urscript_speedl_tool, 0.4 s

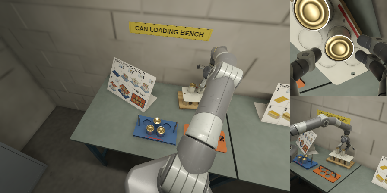R 452 758 749, 0 100 0, 66 0 75, 62, tips 0 -44 175, 30 41 178, 0 41 178, -30 125 157. Base. Camera 928, 0 76 65, 100 0 0

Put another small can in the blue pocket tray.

speedl(in_tool([-0.002, 0.000, 0.023, 0.00, 0.00, 0.00]), a=5)
rq_move(177)
set_thumb([0.000, 0.020, -0.002])
set_index([0.000, -0.017, -0.002])
set_middle([0.000, -0.017, -0.002])
set_ring([0.000, -0.005, 0.005])
set_base([0.000, 0.000, 0.000])
